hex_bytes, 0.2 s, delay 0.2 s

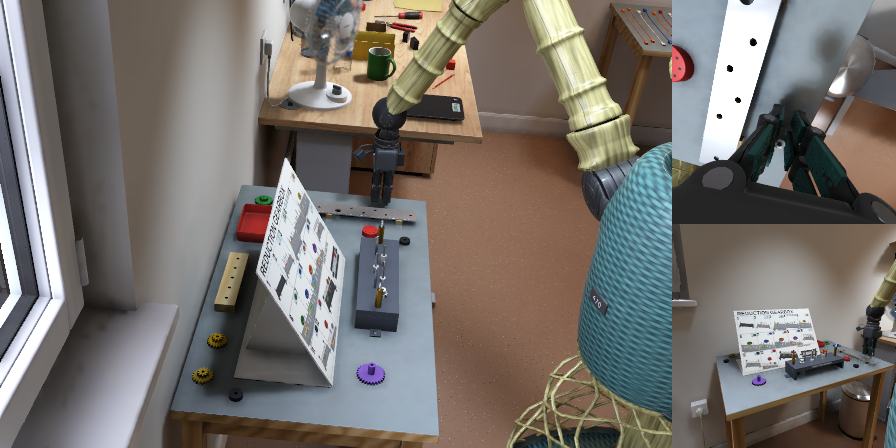R 191 1090 1791, 0 100 -1, -1 1 100, 12. Camera 1123, 4 55 83, 100 -7 0

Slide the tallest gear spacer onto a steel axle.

82571870A8097FB7E4EB7
